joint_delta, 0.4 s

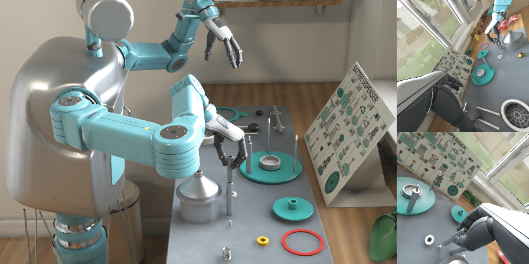R joints 104 39 -86 132 58 -103 103, 470 -139 140, 0 0 -100, 97 -25 0, 9, tips 15 36 124, 21 61 125, 4 59 125. L joints 68 51 -6 120 87 -111 10, 452 287 271, 0 0 -100, -77 64 -1, 96, tips 15 12 123, 21 -106 124, 4 -106 125. Torso joints 198. Base. Camera 448 -1413 865, -4 89 -45, 100 3 -3

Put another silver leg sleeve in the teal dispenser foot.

R608430512369594513445491t501505499i500497499m500498499 L498500500500499501499500 B500500500
